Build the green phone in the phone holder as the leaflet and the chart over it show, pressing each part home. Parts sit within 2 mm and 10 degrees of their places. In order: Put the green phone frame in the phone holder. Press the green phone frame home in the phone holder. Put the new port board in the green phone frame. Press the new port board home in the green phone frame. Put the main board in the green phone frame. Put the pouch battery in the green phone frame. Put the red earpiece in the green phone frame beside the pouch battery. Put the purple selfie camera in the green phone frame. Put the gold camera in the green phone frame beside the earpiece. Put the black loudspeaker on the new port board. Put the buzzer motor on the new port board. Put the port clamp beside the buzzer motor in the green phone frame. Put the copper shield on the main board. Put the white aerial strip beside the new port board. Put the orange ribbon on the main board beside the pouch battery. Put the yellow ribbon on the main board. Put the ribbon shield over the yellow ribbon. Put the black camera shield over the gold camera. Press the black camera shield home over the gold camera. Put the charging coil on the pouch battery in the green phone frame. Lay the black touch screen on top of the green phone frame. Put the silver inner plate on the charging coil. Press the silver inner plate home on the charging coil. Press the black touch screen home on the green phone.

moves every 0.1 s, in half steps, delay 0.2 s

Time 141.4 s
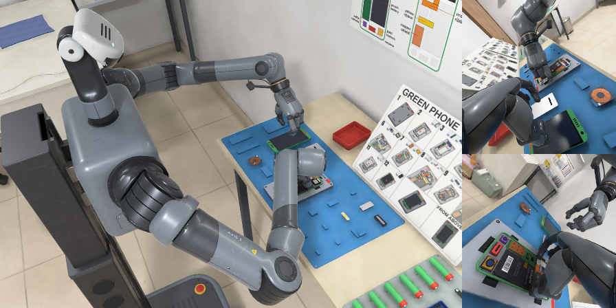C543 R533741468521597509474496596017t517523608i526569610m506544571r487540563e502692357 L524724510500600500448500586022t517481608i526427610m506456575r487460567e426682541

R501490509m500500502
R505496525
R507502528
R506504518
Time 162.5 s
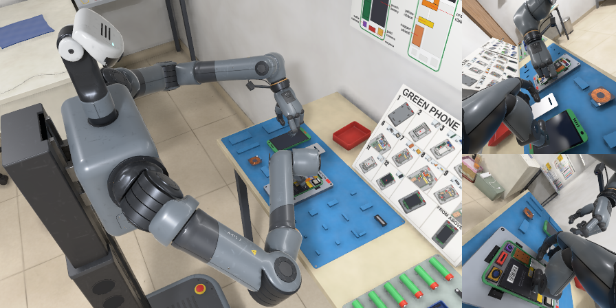C543 R529741469521597510472496596008t517529608i525562610m506544568r487541561e502692357 L524724510500600500448500586022t517481608i526427610m506456575r487460567e426682541

R497490514m500500503r500500503
R495498524
R497504518
R500506507
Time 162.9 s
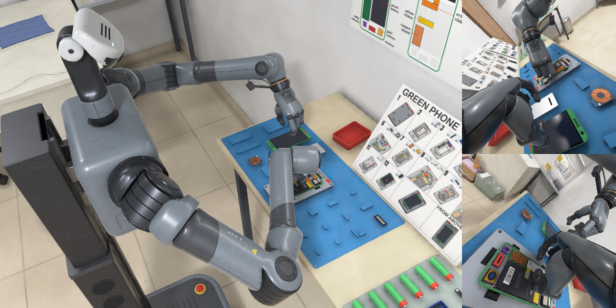C543 R528739470521597510472496596007t517530608i525562609m506544574r487540566e502691357 L524724510500600500448500586022t517481608i526427610m506456575r487460567e426682541

R500510500
R499510498
R500506500
R500504500
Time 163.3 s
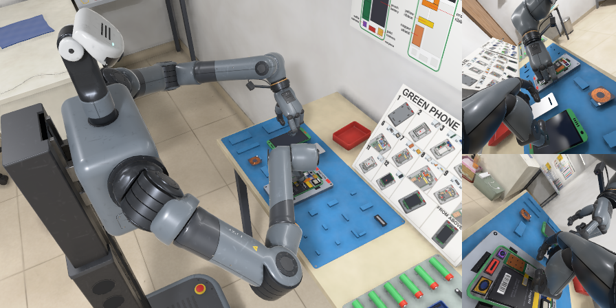C543 R528740473521597510472496596007t517530608i525562609m506544574r487540566e503692360 L524724510500600500448500586022t517481608i526427610m506456575r487460567e426682541

R498494501
R500484500
R500478500
R500482500
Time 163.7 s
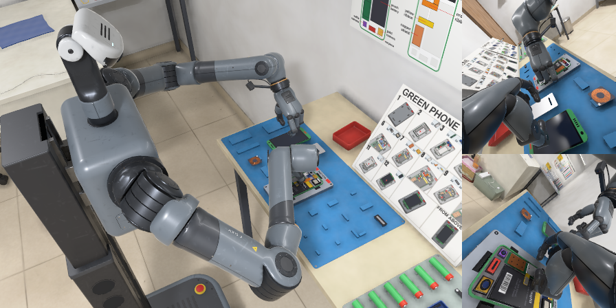C543 R528740473521597510472496596007t517530607i525562609m506544574r487540566e503692360 L524724510500600500448500586022t517481608i526427610m506456575r487460567e426682541

hold
hold
R500500500
hold
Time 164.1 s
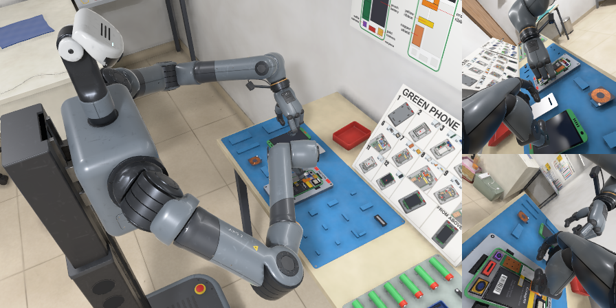C543 R528737473521597510472496596007t517530608i525562609m506544574r487540566e503691360 L524724510500600500448500586022t517481608i526427610m506456575r487460567e426682541

R501498497t500497500i500503500
R513494487t500492501i501509500
R531492474t500489501i501512500
R556494453t500490501
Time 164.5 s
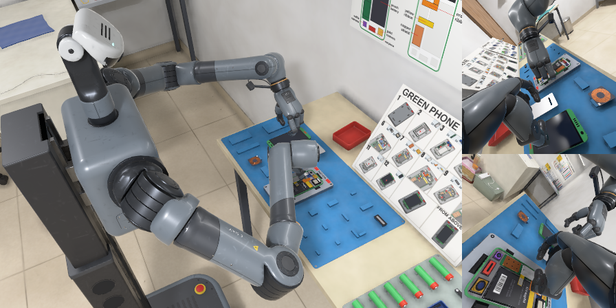C543 R528737472521597510472496596010t517528608i526564609m506544574r487540566e503691359 L524724510500600500448500586022t517481608i526427610m506456575r487460567e426682541

R578496435500502500500t500495499
R593498421
R599498416
R602500414
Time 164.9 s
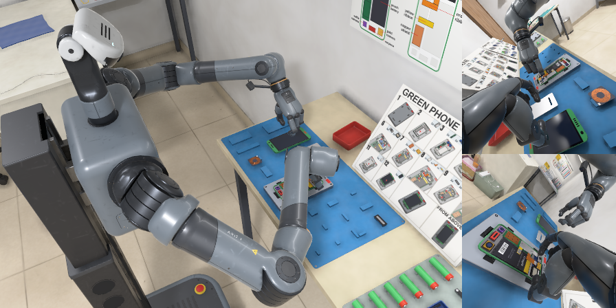C543 R542735461521597510472496596025t517518608i527575609m506544574r487540566e504687354 L524724510500600500448500586022t517481608i526427610m506456575r487460567e426682541

R605500414499502498500
R603500415
R601502416
R588512425498502501500
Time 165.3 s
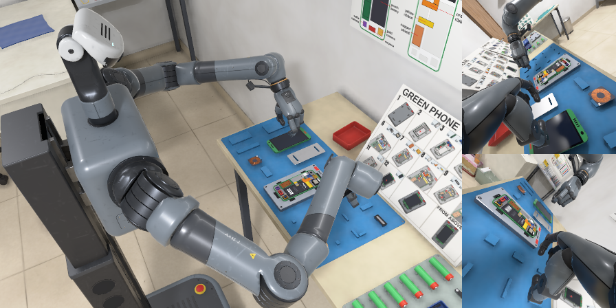C543 R564735443521597510473496596025t517518607i527575609m506544574r487540566e504682349 L524724510500600500448500586022t517481608i526427610m506456575r487460567e426682541

R571522439
R545528462
R524524481
R509514495
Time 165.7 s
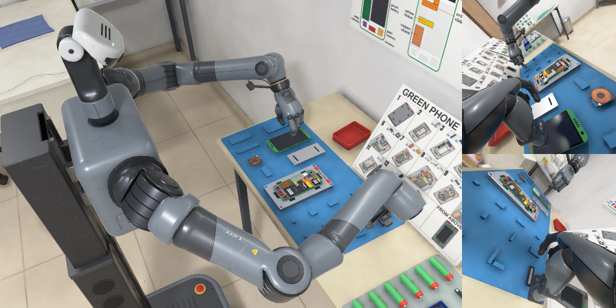C543 R581738427520597510474495596025t517518607i527575609m506544574r487540566e507680352 L524724510500600500448500586022t517481608i526427610m506456575r487460567e426682541

hold
hold
R499500498
hold
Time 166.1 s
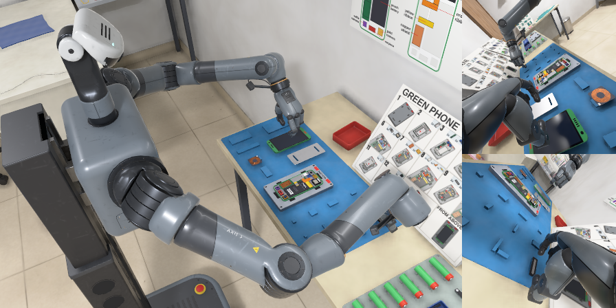C543 R583740426521597510474496596025t517518607i527575609m506544574r487540566e507681354 L524724510500600500448500586022t517481608i526427610m506456575r487460567e426682541

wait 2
R500506500
R500512500e499496498
R498514501
R499510498
